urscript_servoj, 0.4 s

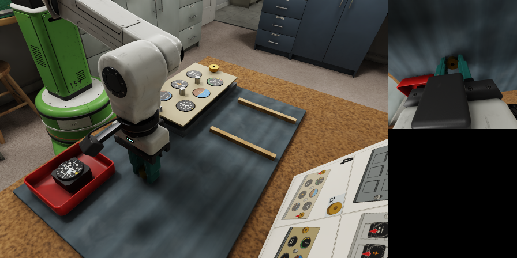R joints 68 72 -97 62 77 -76 -88, 805 -433 22, 0 0 -100, 100 -9 0, 28. Torso joints 473. Camera 1037 -670 421, -35 66 -66, 87 50 4
servoj([1.1931, 1.2610, -1.6976, 1.0858, 1.3473, -1.3199, -1.5350])
rq_move(179)
set_torso([0.473])

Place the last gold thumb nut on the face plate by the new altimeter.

servoj([1.2070, 1.2741, -1.6946, 1.1182, 1.3504, -1.3350, -1.5721])
rq_move(254)
